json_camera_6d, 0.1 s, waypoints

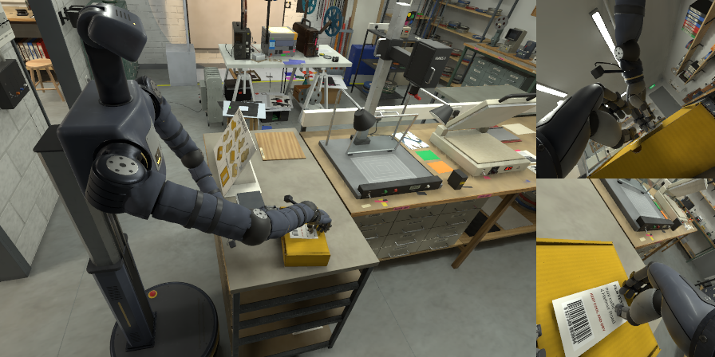R 187 206 1211, -5 75 65, 70 -44 56, 17, tips 16 30 124, 21 62 125, 4 63 125, -12 63 122, -28 65 110. L 53 184 1178, 91 29 28, -41 66 63, 23, tips 15 -28 124, 21 -65 125, 4 -66 125, -12 -66 122, -28 -68 109. Base. Camera 1860, 8 -77 -63
{"right": {"position": [0.187, 0.206, 1.211], "rotation": [-0.709, -0.487, 0.510, 0.704, -0.440, 0.558], "gripper": 0.017, "thumb": [0.016, 0.030, 0.124], "index": [0.021, 0.062, 0.125], "middle": [0.004, 0.063, 0.125], "ring": [-0.012, 0.063, 0.122], "little": [-0.028, 0.065, 0.110]}, "left": {"position": [0.053, 0.184, 1.178], "rotation": [0.000, 0.692, -0.722, -0.405, 0.660, 0.633], "gripper": 0.023, "thumb": [0.015, -0.028, 0.124], "index": [0.021, -0.065, 0.125], "middle": [0.004, -0.066, 0.125], "ring": [-0.012, -0.066, 0.122], "little": [-0.028, -0.068, 0.109]}, "base": [0.000, 0.000, 0.000]}

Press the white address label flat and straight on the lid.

{"right": {"position": [0.187, 0.209, 1.212], "rotation": [-0.709, -0.489, 0.508, 0.704, -0.446, 0.552], "gripper": 0.017, "thumb": [0.012, 0.031, 0.124], "index": [0.021, 0.063, 0.125], "middle": [0.004, 0.063, 0.125], "ring": [-0.012, 0.064, 0.122], "little": [-0.028, 0.065, 0.110]}, "left": {"position": [0.009, 0.175, 1.176], "rotation": [-0.009, 0.691, -0.723, -0.403, 0.659, 0.635], "gripper": 0.032, "thumb": [0.015, -0.023, 0.124], "index": [0.021, -0.070, 0.125], "middle": [0.004, -0.071, 0.125], "ring": [-0.012, -0.071, 0.122], "little": [-0.028, -0.073, 0.109]}, "base": [0.000, 0.000, 0.000]}
